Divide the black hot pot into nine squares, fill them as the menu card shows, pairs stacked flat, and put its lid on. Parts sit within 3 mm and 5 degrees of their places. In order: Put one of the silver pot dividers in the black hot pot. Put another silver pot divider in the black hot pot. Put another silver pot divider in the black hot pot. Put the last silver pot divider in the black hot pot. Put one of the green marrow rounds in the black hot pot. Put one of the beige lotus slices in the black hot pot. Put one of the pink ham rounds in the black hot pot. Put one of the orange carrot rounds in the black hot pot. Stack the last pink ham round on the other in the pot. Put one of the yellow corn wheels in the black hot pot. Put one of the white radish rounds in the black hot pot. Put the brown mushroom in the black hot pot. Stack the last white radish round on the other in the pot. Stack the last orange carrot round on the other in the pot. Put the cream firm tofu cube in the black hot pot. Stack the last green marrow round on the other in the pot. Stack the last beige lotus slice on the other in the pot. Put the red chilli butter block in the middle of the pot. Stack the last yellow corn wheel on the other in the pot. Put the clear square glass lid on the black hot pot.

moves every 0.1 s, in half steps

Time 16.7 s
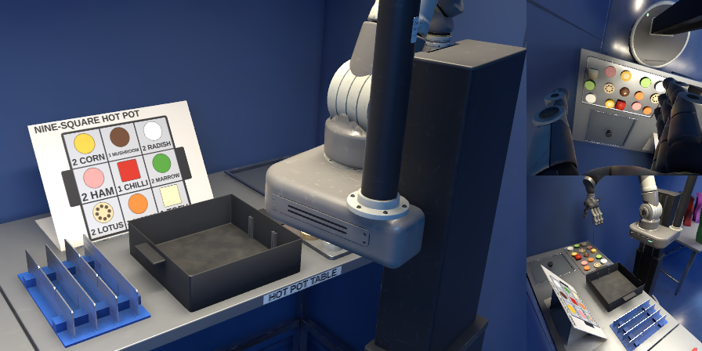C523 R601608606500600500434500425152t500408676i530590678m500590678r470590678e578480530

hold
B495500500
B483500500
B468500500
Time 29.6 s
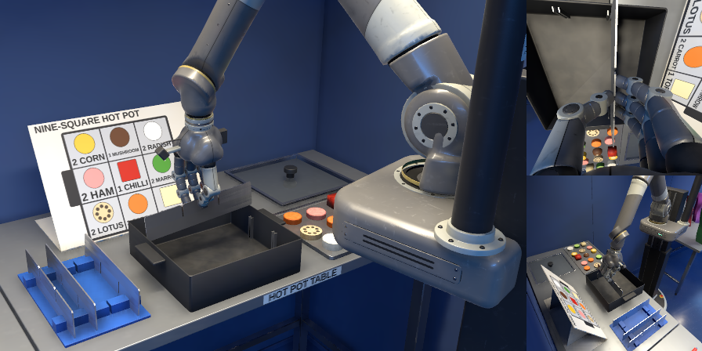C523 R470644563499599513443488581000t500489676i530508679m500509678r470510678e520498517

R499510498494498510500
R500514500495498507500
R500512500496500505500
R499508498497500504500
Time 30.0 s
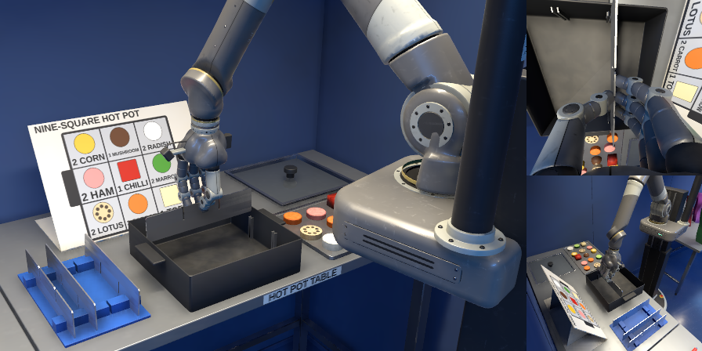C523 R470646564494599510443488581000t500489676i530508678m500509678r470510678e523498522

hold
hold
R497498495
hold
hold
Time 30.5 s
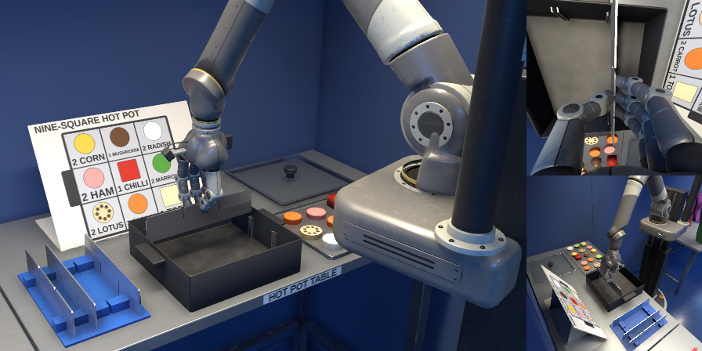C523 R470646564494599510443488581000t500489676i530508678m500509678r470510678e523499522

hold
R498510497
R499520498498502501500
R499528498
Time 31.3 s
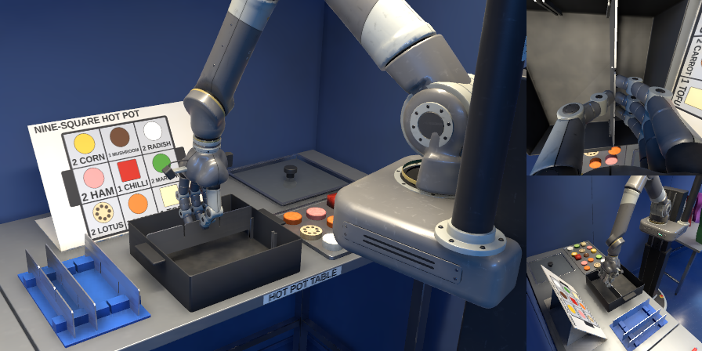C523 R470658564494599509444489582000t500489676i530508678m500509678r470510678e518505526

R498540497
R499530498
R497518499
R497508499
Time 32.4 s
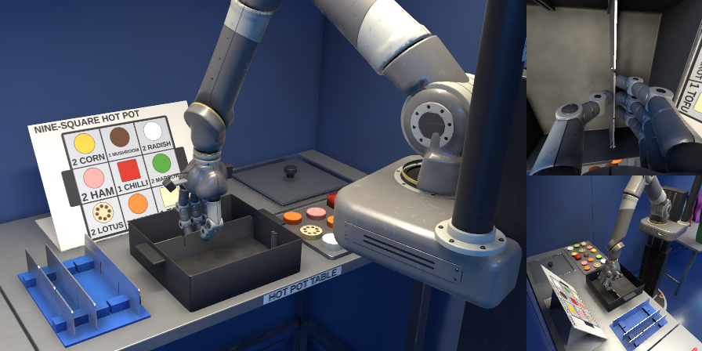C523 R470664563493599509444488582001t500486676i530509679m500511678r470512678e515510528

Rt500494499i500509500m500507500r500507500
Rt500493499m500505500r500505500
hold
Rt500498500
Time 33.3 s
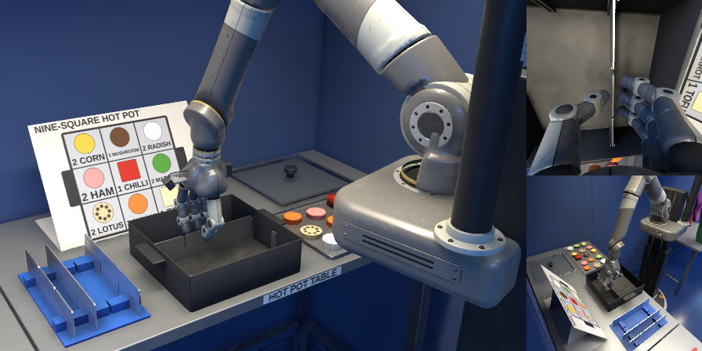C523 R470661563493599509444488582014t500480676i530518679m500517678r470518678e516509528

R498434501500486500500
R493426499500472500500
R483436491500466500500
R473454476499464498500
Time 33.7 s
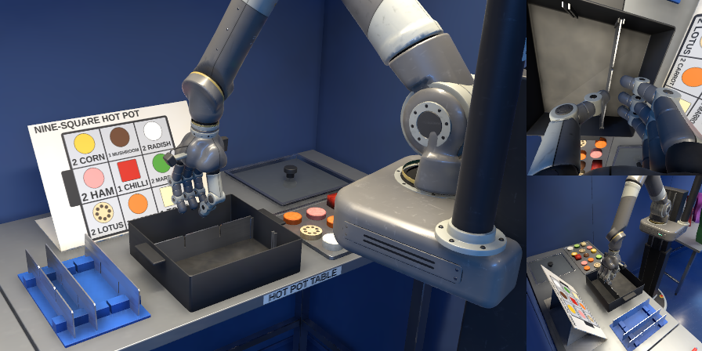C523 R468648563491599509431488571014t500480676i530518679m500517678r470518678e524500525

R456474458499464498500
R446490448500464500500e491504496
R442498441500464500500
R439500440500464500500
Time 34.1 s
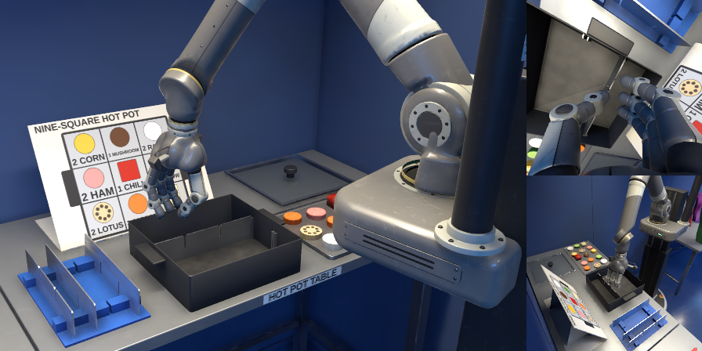C523 R456645550490599506412488546014t500480676i530518679m500517678r470518678e522500524

R436500440500462500500
R436498440500462500500
R436498440500464500500
R439500440500464500500
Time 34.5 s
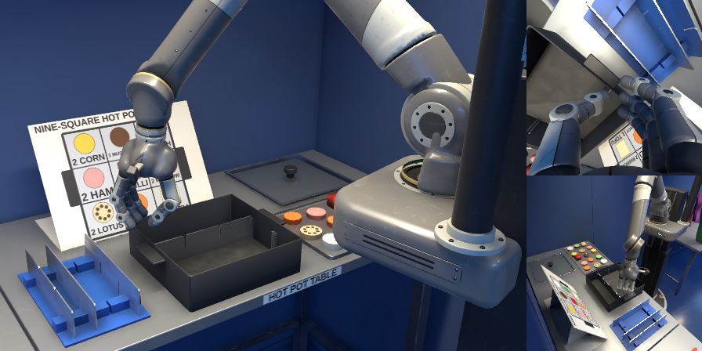C523 R442644537489599503402489519014t500480676i530518679m500517678r470518678e516503521

R437500437498464501500
R435500438498464501500
R436500440500464500500
R437498437500464500500
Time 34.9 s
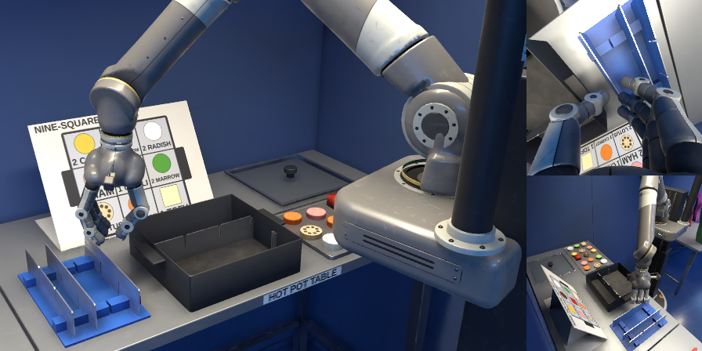C523 R427644523489599499401489491014t500480676i530518679m500517678r470518678e509509519

R438496439500464500500
R438498439500464500500
R437500441500464500500
R437502441500462500500
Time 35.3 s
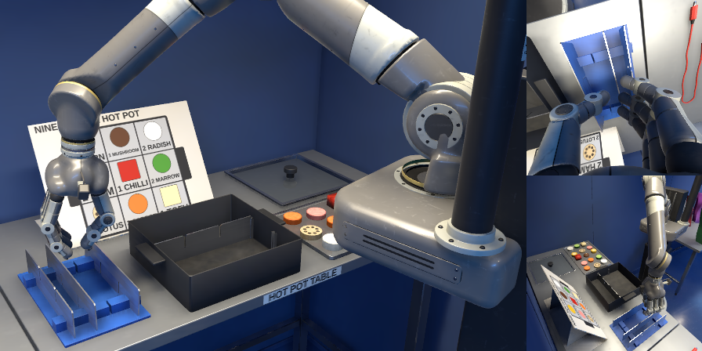C523 R413644510491599496407490464014t500480676i530518679m500517678r470518678e501516515

R444512449501464502500
R456522458499466503500
R475528475498472501500
R490526490500482500500
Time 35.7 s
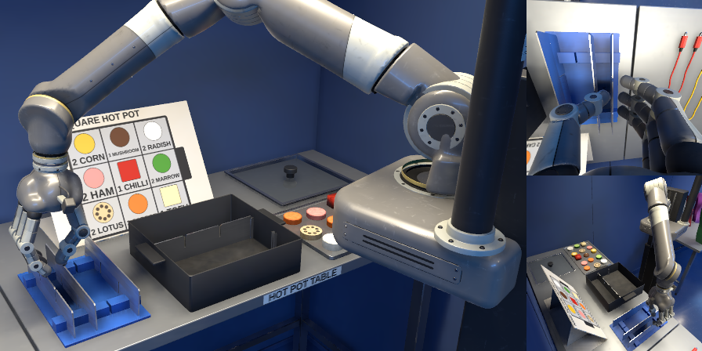C523 R405648502492599494418490444014t500480676i530518679m500517678r470518678e494526513

R499516498501492502500
R500504500
hold
hold
hold
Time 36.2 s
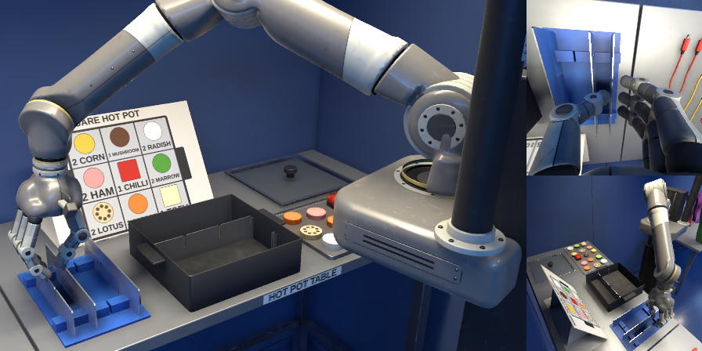C523 R405650502491599494420490441014t500480676i530518679m500517678r470518678e493528513

R492508509
R483518519
R478532526500498500500
R477540529
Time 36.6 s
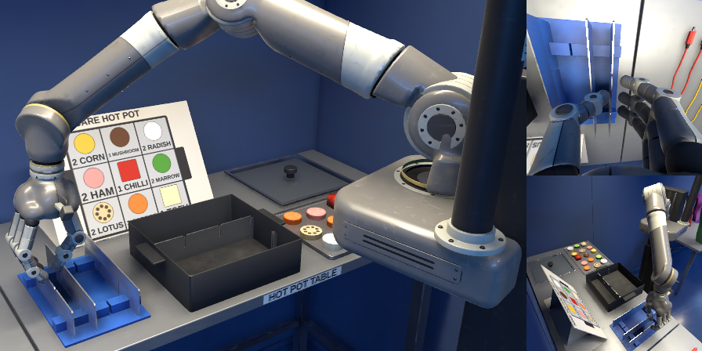C523 R402654506492599494420490441014t500480676i530518679m500517678r470518678e491533514

R484536520
R492530511
R497526506
R497522504
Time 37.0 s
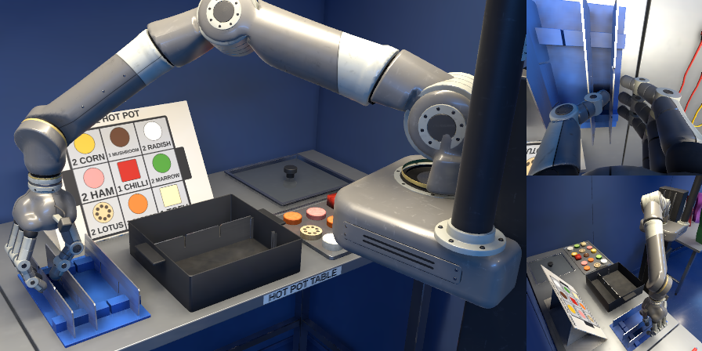C523 R400662509492599494420490441014t500480676i530518679m500517678r470518678e489540515

R499512503
hold
hold
hold
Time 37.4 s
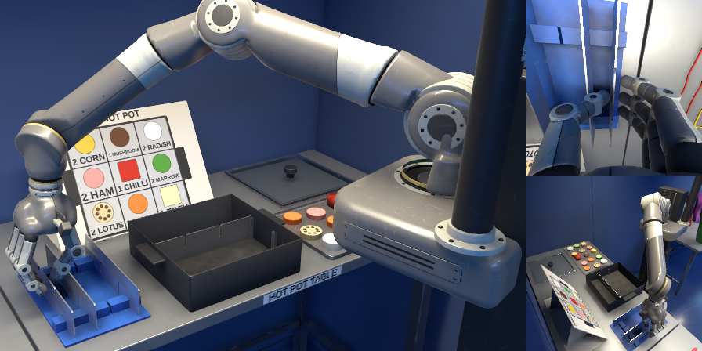C523 R399663509491599494420489441014t500480676i530518679m500517678r470518678e489541515

Rt500504500i500495499m500497500r500496500
Ri500494499m500496500
Rt500504500r500495500
Rt500504500i500495500m500496500r500495500
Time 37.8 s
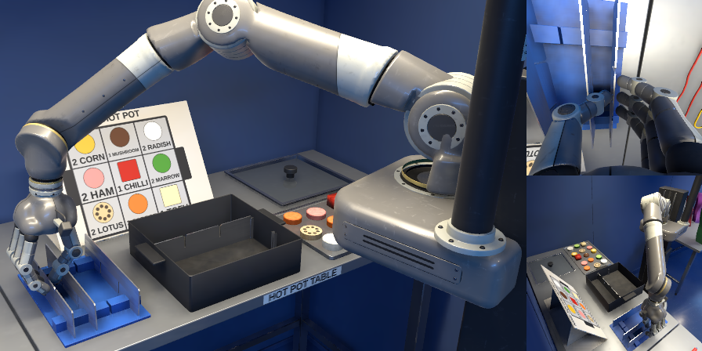C523 R399663509491599494420489441007t500484676i530513678m500514678r470514678e489541515

Rt500504500i500496500m500496500r500495500
Rt500504500i500496500m500496500r500495500
Rt500504500i500496500m500496500r500495500
Rt500499500i500500501m500496500r500499500
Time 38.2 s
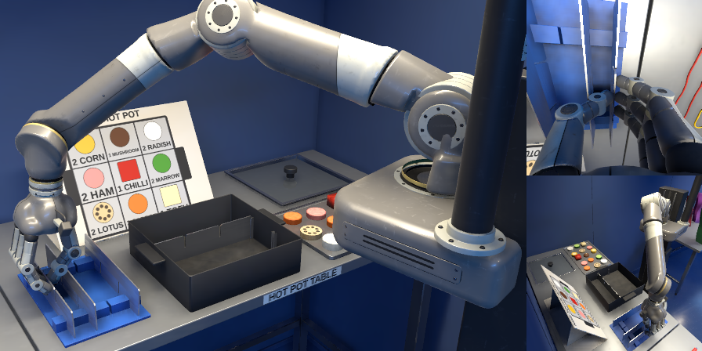C523 R399663509491599494420489441000t500486676i530509678m500510678r470509679e489541515

Rt500507497i500497498m500498499r500497498
Rt500515493i500493496m500495497r500493496
Rt500521489i500490495m500492496r500490495
Rt500519490
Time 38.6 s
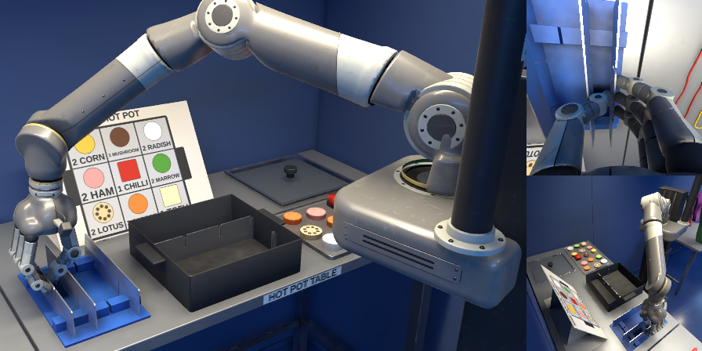C523 R399663509491599494420490441000t500489675i530509677m500509677r470509677e489541515

Ri500490496m500491496r500490496
Rt500518491
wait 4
R500496500
hold
hold
hold
R503480501
R503458501500502500500
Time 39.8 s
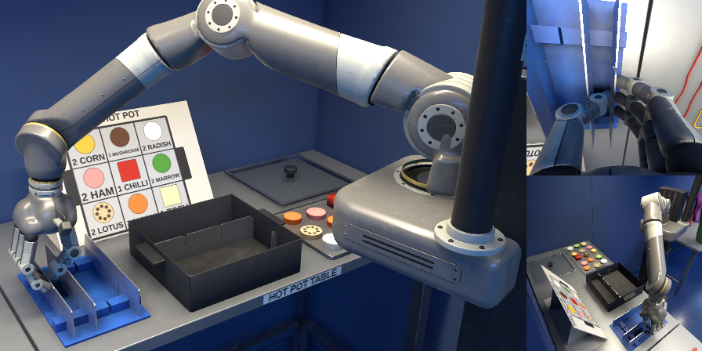C523 R400662509491599494420490441000t500488675i530509677m500509677r470509677e489540515

R501436502500512500500
R501424502500522500500e517452497
R505420502500528500500
R514422504499534498500
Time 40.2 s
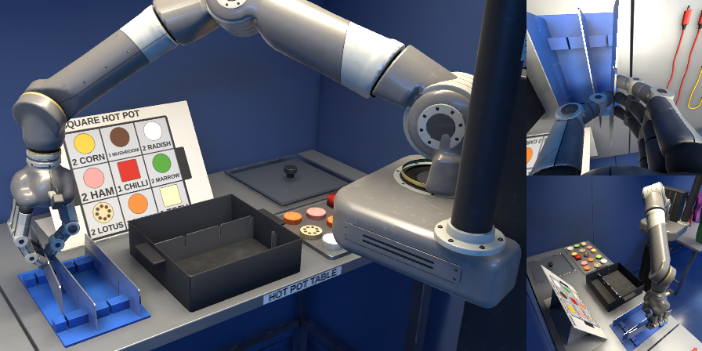C523 R400649509490599495414489450000t500488675i530509677m500509677r470509677e493529514

R528434509499536498500
R545452518500536500500
R561472527500538500500
R572486531499536498500
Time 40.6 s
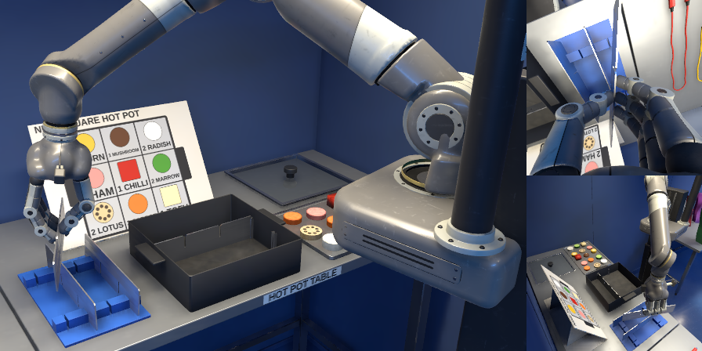C523 R409636513489599498403489479000t500489675i530509677m500509677r470509677e501515513

R579494534499536498500
R581496535499536498500
R586498539499536498500
R585500537500536500500
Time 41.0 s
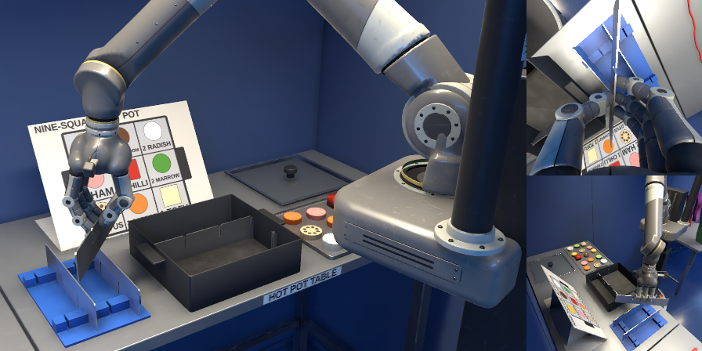C523 R425636520489599500401489504000t500489675i530509677m500509677r470509677e511504514

R588502538500536500500
R589502535499536498500
R587502536499538498500
R586502534499536498500
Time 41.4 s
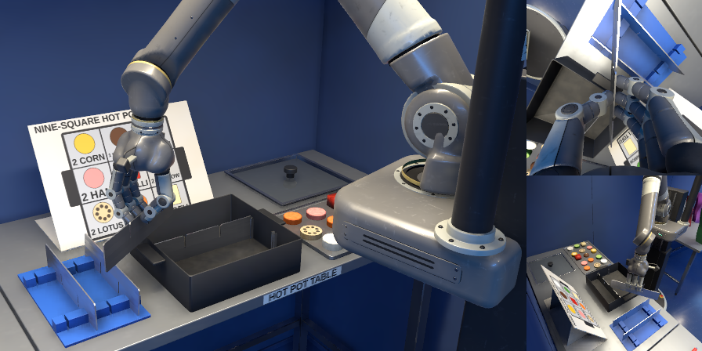C523 R444637528489599503406489531000t500489675i530509677m500509677r470509678e520496513

R584502535501536497500
R583502534501536497500
R583500534500536500500
R587500536500536500500
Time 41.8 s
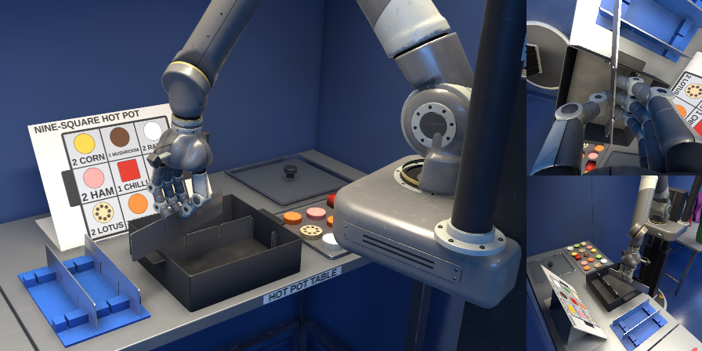C523 R465638536491599506420489559000t500489675i530509677m500509677r470509678e527490512

R586500534499536498500
R578502532499534498500
R560502526501528497500i500491496r500489495
R543500519501520497500
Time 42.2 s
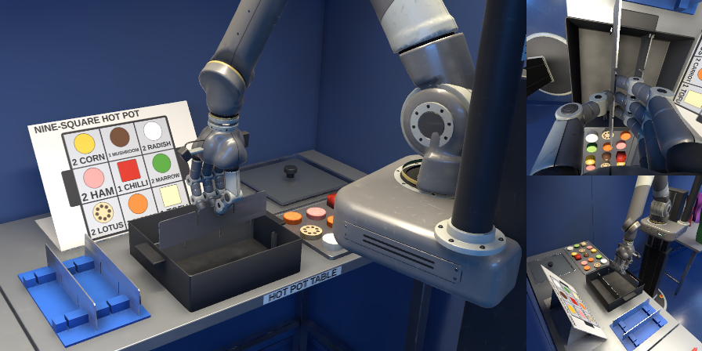C523 R481638543493599508438490577000t500489675i530509677m500509677r470509678e533486511

R521498509
R506498503500502500500
hold
hold
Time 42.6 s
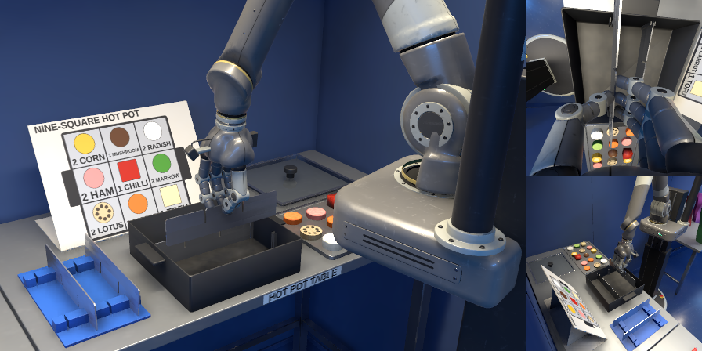C523 R484638545494599508441490580000t500489675i530509678m500509677r470508677e534486511

hold
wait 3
R502500499
hold
hold
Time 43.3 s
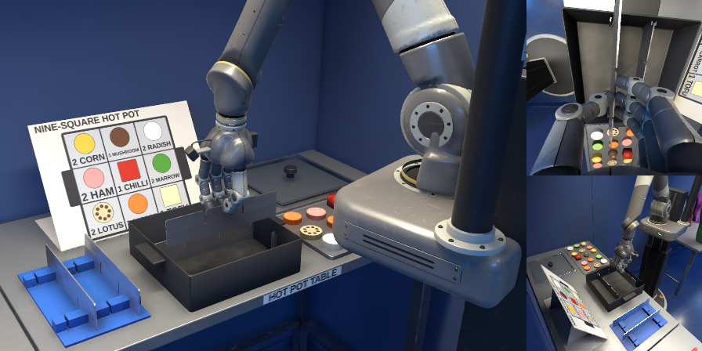C523 R484639544494599508441490580000t500489675i530509678m500509677r470508677e534486511

hold
R500502500503500498500
R501506502508498493500
R503510501508498493500
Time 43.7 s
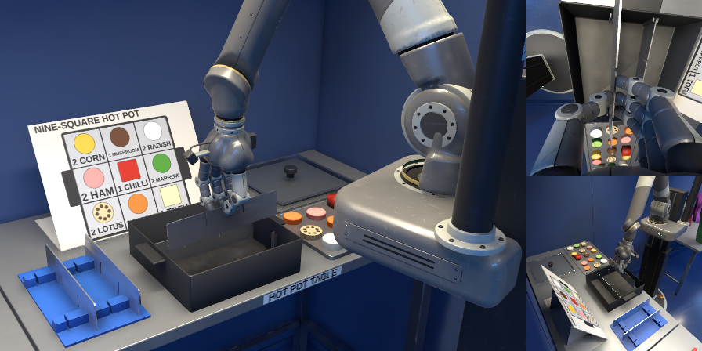C523 R484640545497599511440489579000t500489675i530509678m500509677r470508677e531487510

R503512501507500496500
R500512500
R496512497
R492510493
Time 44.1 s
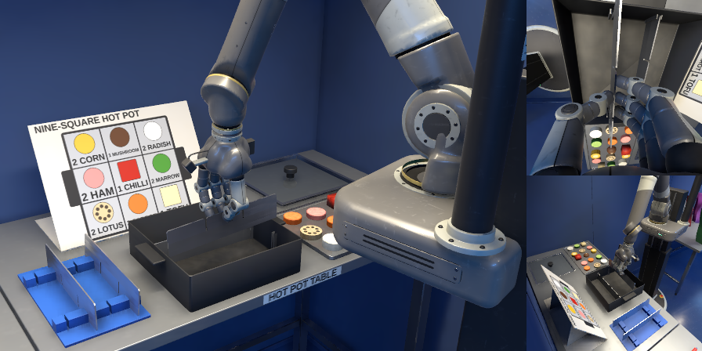C523 R484643545498599514440488579000t500489675i530509678m500509677r470508677e527488508

R490506490
R494504494497500504500
R496508497493498508500
R498512501493498508500
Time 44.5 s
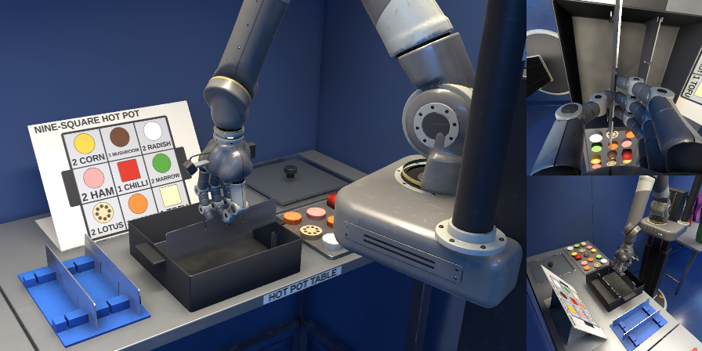C523 R484645544495599511440488579000t500489675i530509678m500509677r470508677e528489511

R500512500
R498506497497500504500
hold
hold
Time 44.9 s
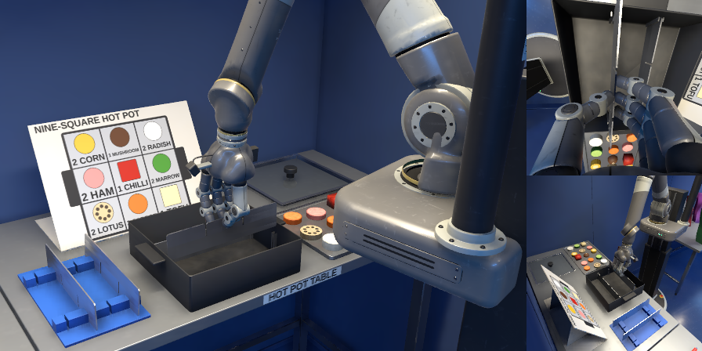C523 R485646544493599510441488580000t500489675i530509678m500509677r470508677e529490514

hold
hold
R495508498
R495520498500498500500
R495528498
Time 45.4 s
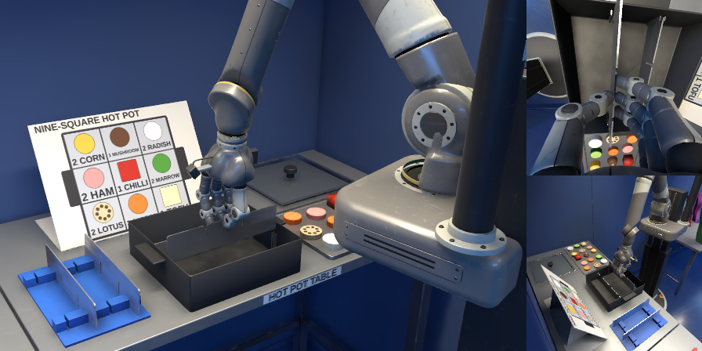C523 R485648545493599510440488579000t500489675i530509678m500509677r470508677e527491514

R495532498
R496536497
R498540497
R498542497i500491497m500490496
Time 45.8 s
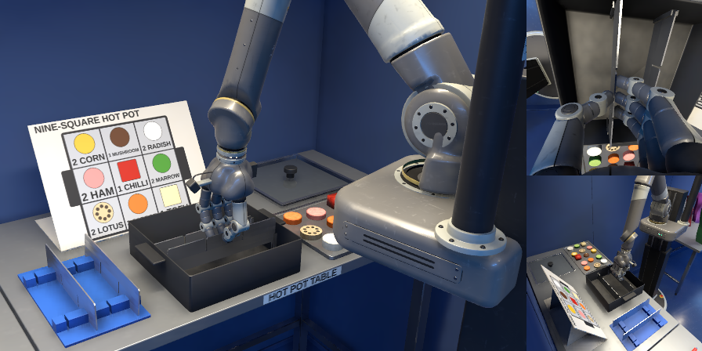C523 R485656545493599509440488579000t500489675i530509677m500509677r470508677e521497517

R498542497
R498532497
R496520497
R496508497
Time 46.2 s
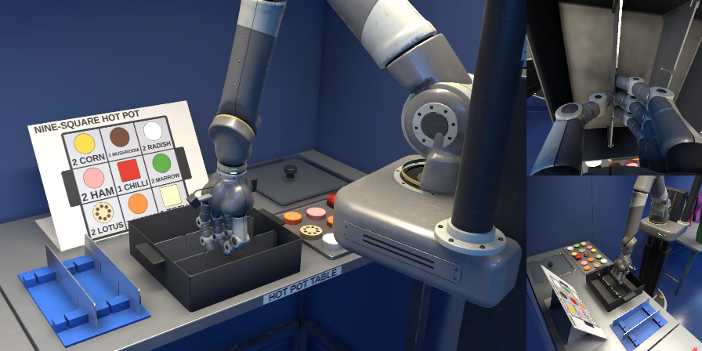C523 R485664545493599509440488579000t500489675i530509678m500509677r470508677e516502519

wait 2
R496502497t500514494i500493498m500492497r500492497
Rt500505498i500498499m500497499r500497499
Rt500499500i500501500m500501500r500501500
Rt500498500i500502500m500502500r500502500
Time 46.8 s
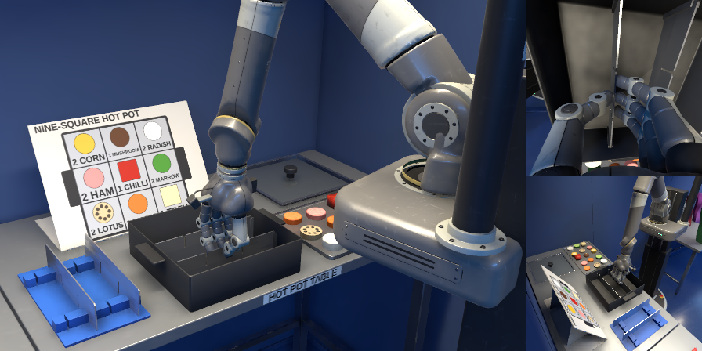C523 R484664545493599510440488579000t500488675i530510678m500509677r470509678e516502519

Rt500497500i500503500m500503500r500503500
Rt500496500i500504500m500504500r500504500
R502500499t500493500i500506500m500506500r500506500
Rt500495500r500506500
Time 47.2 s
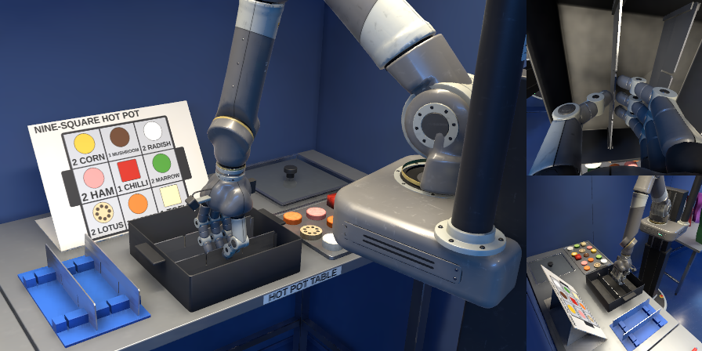C523 R484664544493599510440488579007t500483675i530514678m500514677r470513678e516502519

Ri500504500
Rm500502501
Rt500500501
hold
hold
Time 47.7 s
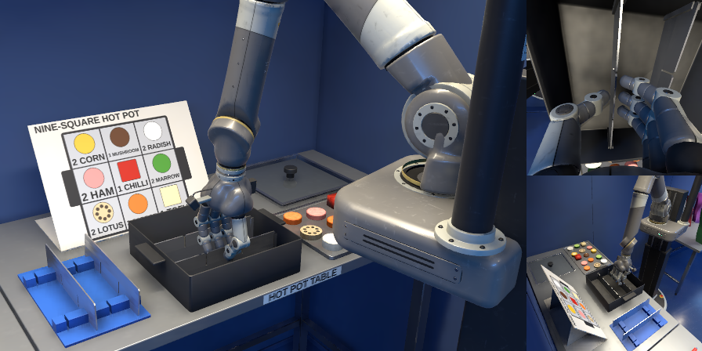C523 R484664544493599510440488579014t500480676i530518678m500518678r470517678e516502519

R498482501
R498460501500498500500
R498444501500486500500
R497440499500474500500
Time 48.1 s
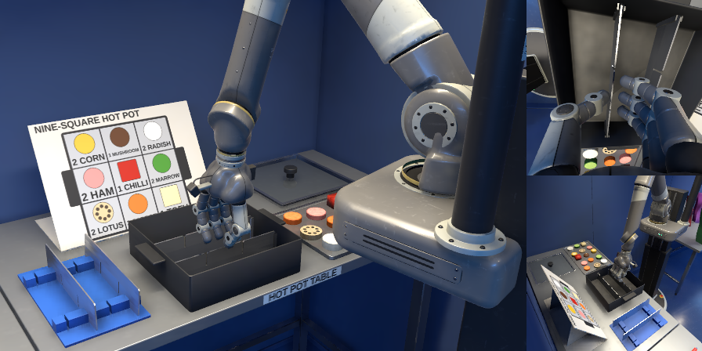C523 R484655544492599509434488574014t500480676i530518678m500518678r470517678e521497517

R492444498500468500500e557466512
R484454493497466499500e549476514
R476466490497464499500e532488512
R466476485500464500500e518496511
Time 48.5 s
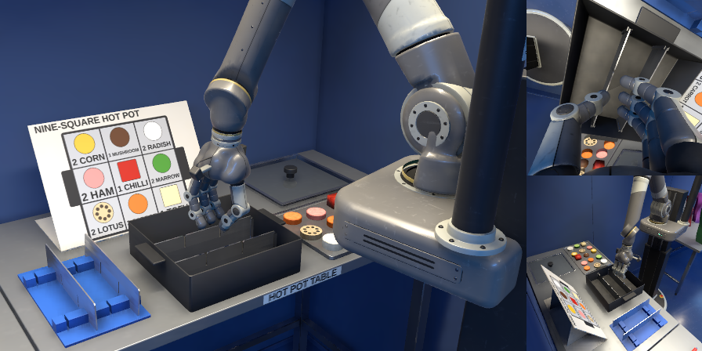C523 R480646543490599507417488554014t500481676i530518678m500518678r470517678e531491519

R455486482500464500500e501504511
R449494478499464498500e491512512
R443498477499464498500e485518513
R442500475498466501500
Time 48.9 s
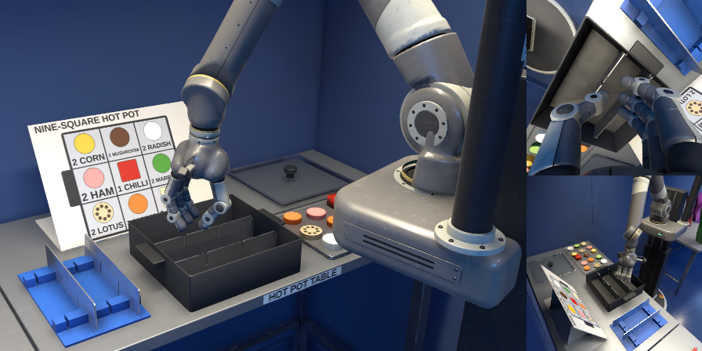C523 R468644538490599504405489530014t500481676i530518678m500518678r470517678e530493521

R441500473498464501500
R442500475500464500500
R442500475500464500500
R444500474500466500500
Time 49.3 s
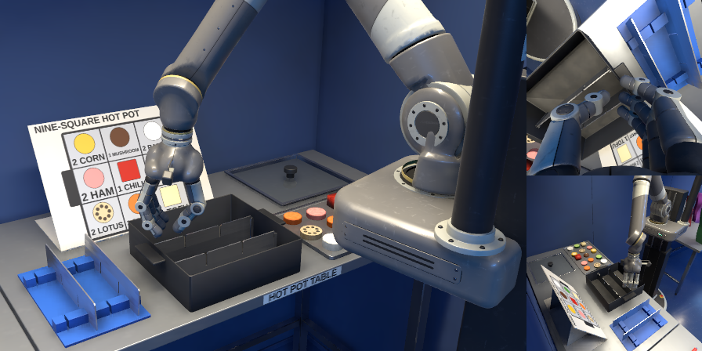C523 R455644532490599500401490503014t500480676i530518678m500518678r470517678e525498524

R446498473501466502500
R448496472501464502500
R446498473500464500500
R442498475500464500500
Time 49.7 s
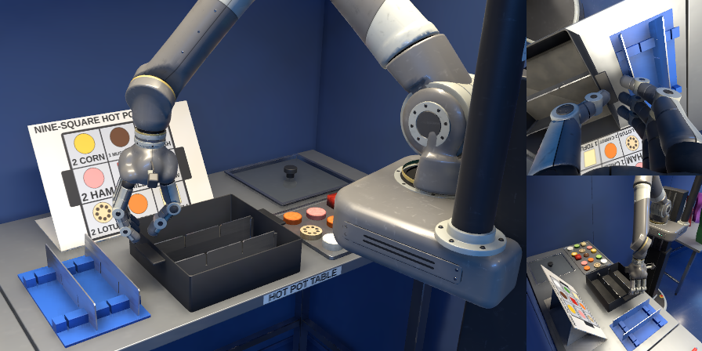C523 R443644526490599498404490475014t500480676i530518678m500518678r470517678e520503526

R441502476498464501500
R445506476498466501500
R457516481500466500500
R469526485500466500500
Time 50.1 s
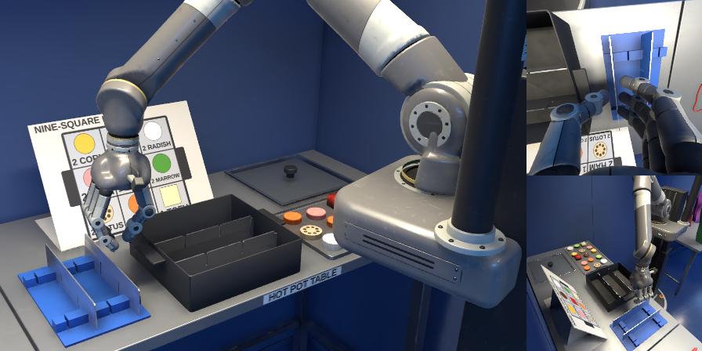C523 R432646521491599495414490450014t500481676i530518678m500518678r470518678e513511528

R483528491501474502500
R495522498501482502500
R500512500
hold
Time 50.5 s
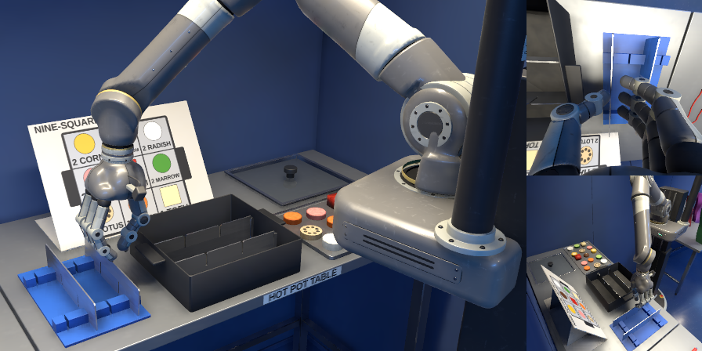C523 R431650521492599494420490441014t500481676i530518678m500518678r470518678e510516529

R500500500500500500500
hold
hold
R494508510
R486520520
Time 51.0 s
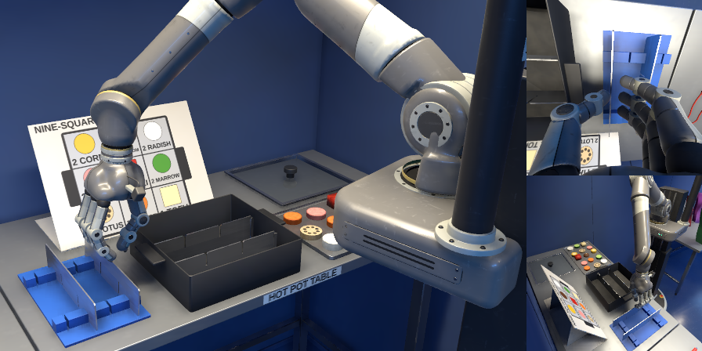C523 R430652522492599494420490441014t500481676i530518678m500518678r470518678e510517530

R481532527
R478538531
R486536524
R493530513
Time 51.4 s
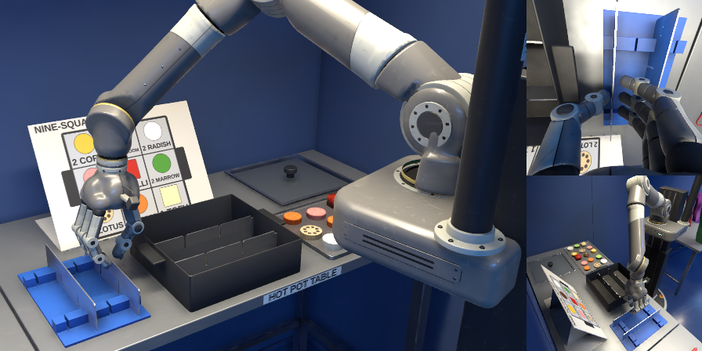C523 R426659528492599494420490441014t500481676i530518678m500518678r470518678e507525532

R496524505
R497520502
R500514500
hold
